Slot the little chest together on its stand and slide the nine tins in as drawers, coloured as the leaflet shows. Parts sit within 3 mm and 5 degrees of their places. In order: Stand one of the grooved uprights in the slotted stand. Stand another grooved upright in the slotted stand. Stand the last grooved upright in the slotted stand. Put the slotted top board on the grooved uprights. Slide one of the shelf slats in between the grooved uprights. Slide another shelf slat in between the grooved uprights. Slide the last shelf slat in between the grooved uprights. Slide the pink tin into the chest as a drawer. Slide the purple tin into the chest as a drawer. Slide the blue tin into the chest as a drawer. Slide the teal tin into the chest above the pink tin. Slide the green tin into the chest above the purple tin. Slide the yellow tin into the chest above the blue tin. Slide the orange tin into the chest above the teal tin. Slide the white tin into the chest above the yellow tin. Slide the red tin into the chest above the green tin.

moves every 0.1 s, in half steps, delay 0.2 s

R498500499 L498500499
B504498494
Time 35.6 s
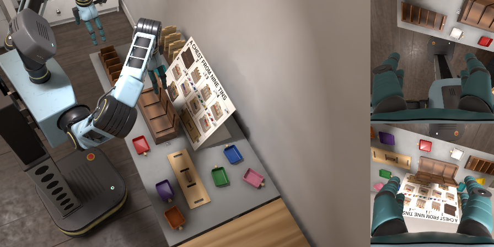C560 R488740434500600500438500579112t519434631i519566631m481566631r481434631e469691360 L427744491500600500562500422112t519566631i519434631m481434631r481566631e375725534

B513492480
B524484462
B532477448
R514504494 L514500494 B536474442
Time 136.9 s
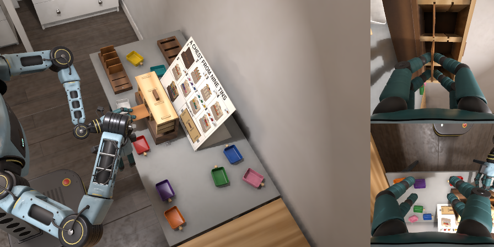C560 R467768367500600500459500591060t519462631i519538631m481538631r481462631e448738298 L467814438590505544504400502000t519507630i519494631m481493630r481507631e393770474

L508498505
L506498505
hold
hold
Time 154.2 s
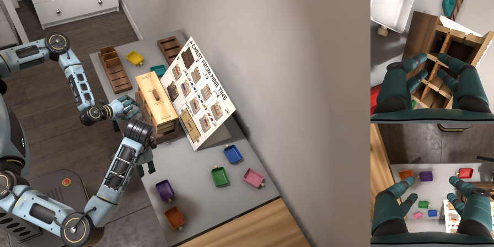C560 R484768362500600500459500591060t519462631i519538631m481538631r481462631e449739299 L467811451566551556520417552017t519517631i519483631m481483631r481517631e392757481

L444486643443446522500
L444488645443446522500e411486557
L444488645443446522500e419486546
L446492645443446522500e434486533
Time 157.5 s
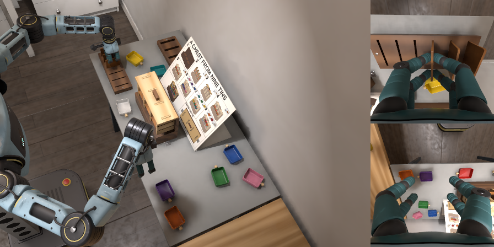C560 R484768362500600500459500591060t519462631i519538631m481538631r481462631e449739299 L437820521500600501458499591000t519507630i519493630m481493631r481506631e363757501

L498452498e506480501
L498452498e506480501
L498460498e502480500
Re500496502 L498476500
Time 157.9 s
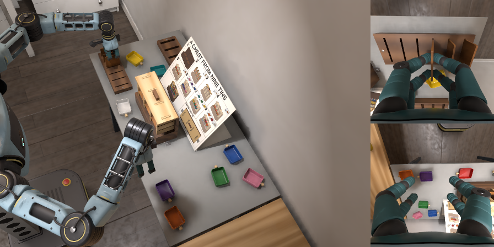C560 R484768362500600500459500591060t519462631i519538631m481538631r481462631e449739299 L437813521500600501458499591000t519507630i519493630m481493631r481506631e362755502

L498486500
hold
hold
hold
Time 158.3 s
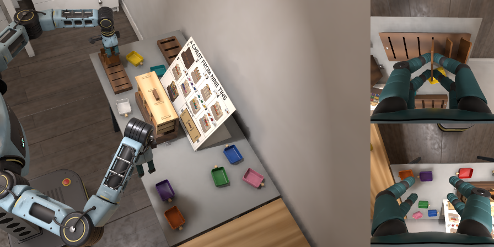C560 R484768362500600500459500591060t519462631i519538631m481538631r481462631e448739299 L437809521500600501458499591000t519507630i519493630m481493631r481506631e362752502

hold
hold
L498500498
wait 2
L498498498
hold
L498498498
hold
L498498496
L498498486506506497500
L499498474515512494500
L499498450529524489500
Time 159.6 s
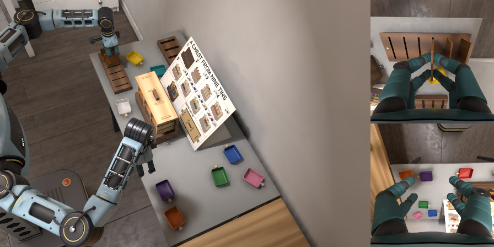C560 R484768362500600500459500591060t519462631i519538631m481538631r481462631e448738299 L437809521500600501458499591000t519507630i519493630m481493631r481506631e362752502

L499496430542532484500
L500496409550540479500
L500496401555544478500
L501498400555546478500
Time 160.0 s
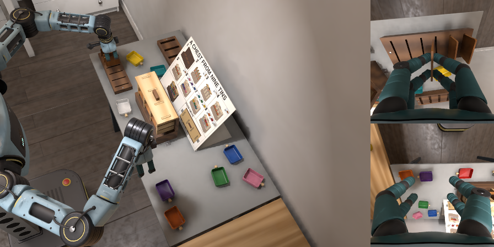C560 R484768362500600500459500591060t519462631i519538631m481538631r481462631e448738299 L437809514506599516468487594000t519507630i519493630m481493631r481506631e357752503

L501498400557546478500
L501500400557546476500t500480488m500534475
L501498400557548476500
L503498400557548476500
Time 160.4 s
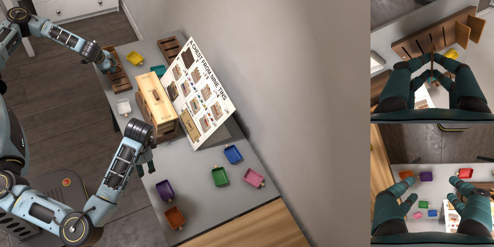C560 R484768362500600500459500591060t519462631i519538631m481538631r481462631e448738299 L438808500523589540487462591000t519507630i519493630m481493631r481506631e354752504

L506498402557548476500
L516498407559546476500
L525496412559546476500
L535496417559546476500
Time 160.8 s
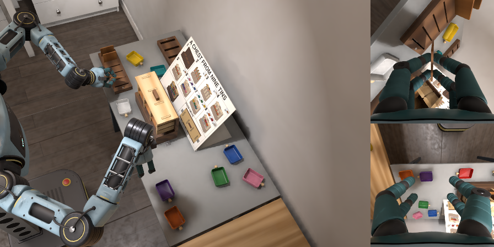C560 R484768362500600500459500591060t519462631i519538631m481538631r481462631e448738299 L440808482551563559505430571000t519507630i519493630m481493631r481506631e360756502

L543496420559546476500e568514463
L544494426555544476500e565508461
L541494432551542477500
L534496445542534482500
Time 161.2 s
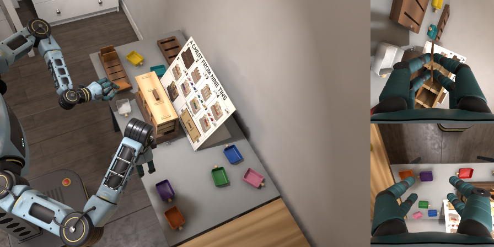C560 R484768362500600500459500591060t519462631i519538631m481538631r481462631e448738299 L447807468573534559510409541000t519507630i519493630m481493631r481506631e371760497

L527496459534528486500e524512478
L519498472525520491500e511516487
L512498479519516492500e503516494
L508498485513510495500
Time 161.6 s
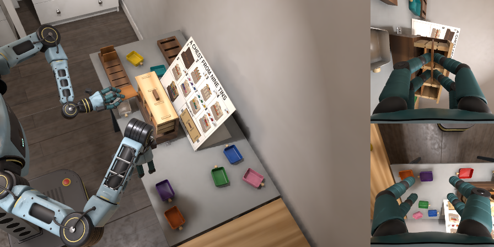C560 R484768362500600500459500591060t519462631i519538631m481538631r481462631e448738299 L454805457587511548505401513000t519507630i519493630m481493631r481506631e380761491

L505498490508508497500
L503498494
L500498498502502498500
hold
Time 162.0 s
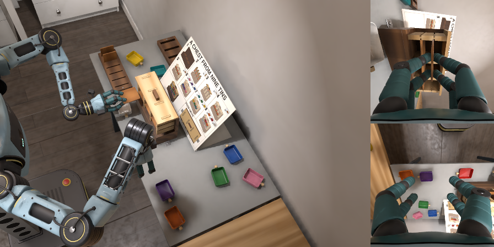C560 R484768362500600500459500591060t519462631i519538631m481538631r481462631e448738299 L456805454591504542502400504000t519507630i519493630m481493631r481506631e380763490

L498500500
hold
hold
hold
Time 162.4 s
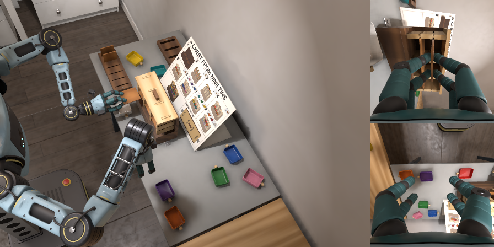C560 R484768362500600500459500591060t519462631i519538631m481538631r481462631e448738299 L456805454591503541502400503000t519507630i519493630m481493631r481506631e380763490

hold
L498498502
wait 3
L500498502
L502498502502500500500
L506498505
L508498505
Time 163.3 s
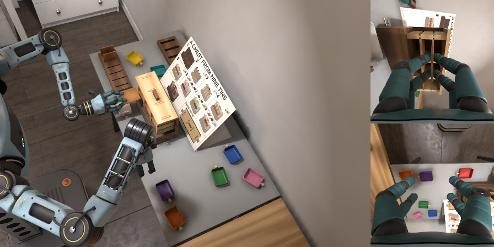C560 R484768362500600500459500591060t519462631i519538631m481538631r481462631e448738299 L457805454591503541502400503000t519507630i519493630m481493631r481506631e380763490

L510498505
L510498505
L508500505t500481489m500534474r500465474
L508500505502500502500
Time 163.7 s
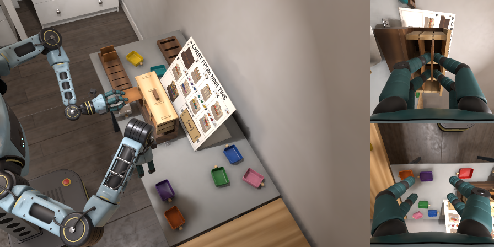C560 R484768362500600500459500591060t519462631i519538631m481538631r481462631e448738299 L458805455591502541502400502000t519507630i519493630m481493631r481506631e381763490

L508500505
L509498507
L509498507
L510498505
